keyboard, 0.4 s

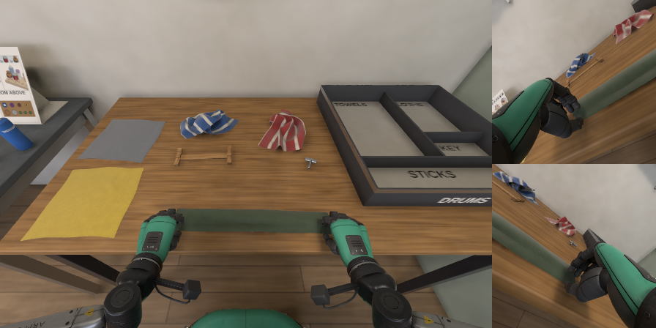R 213 507 220, 0 86 50, 0 -50 86, 15, tips 15 32 124, 21 61 125, 4 62 125, -12 62 122, -27 64 109. L -181 506 227, -1 86 50, 0 50 -86, 15, tips 15 -31 124, 21 -61 125, 4 -62 125, -13 -62 121, -27 -64 109. Base. Head 0 43. Camera 534, 0 74 67, 100 0 0

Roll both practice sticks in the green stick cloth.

R> a22 r13 w17 z25 thumb 0 -9 0 index 0 10 0 middle 0 10 0 ring 0 10 0 little 0 9 0 L> d22 r13 w13 z25 thumb 0 9 0 index 0 -10 0 middle 0 -9 0 ring 0 -9 0 little 0 -9 0
